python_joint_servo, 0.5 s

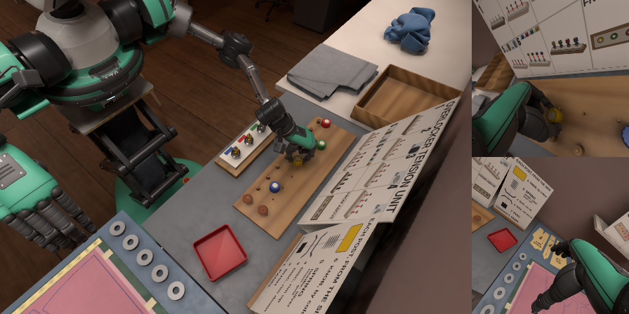R joints 88 75 -47 123 -101 93 -137, 452 -281 1122, 0 0 -100, 100 0 0, 96, tips 15 -12 123, 21 106 124, 4 106 125, -13 107 122, -28 104 102. L joints 58 37 -53 87 22 -88 76, 617 251 828, 0 0 -100, -77 -64 0, 16, tips 15 -23 125, 15 -66 126, 7 -44 74, -10 -40 66, -22 -39 60. Torso joints 229. Base. Camera 793 -237 1525, -39 43 -81, 76 65 -3
right.servo_j([1.544, 1.313, -0.821, 2.144, -1.754, 1.631, -2.391])
right.gripper.move(0.096)
right.move_thumb(0.015, -0.012, 0.123)
right.move_index(0.021, 0.106, 0.124)
right.move_middle(0.004, 0.106, 0.125)
right.move_ring(-0.013, 0.107, 0.122)
right.move_little(-0.028, 0.104, 0.102)
left.servo_j([1.016, 0.644, -0.932, 1.516, 0.392, -1.534, 1.325])
left.gripper.move(0.016)
left.move_thumb(0.015, -0.023, 0.125)
left.move_index(0.015, -0.066, 0.126)
left.move_middle(0.007, -0.044, 0.074)
left.move_ring(-0.010, -0.040, 0.066)
left.move_little(-0.022, -0.039, 0.060)
torso.move(0.229)
base.move(0.000, 0.000, 0.000)

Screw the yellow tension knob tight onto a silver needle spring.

left.gripper.move(0.000)
left.move_thumb(0.016, -0.040, 0.121)
left.move_index(0.017, -0.050, 0.121)
left.move_middle(0.007, -0.044, 0.068)
left.move_ring(-0.010, -0.041, 0.061)
left.move_little(-0.021, -0.040, 0.056)
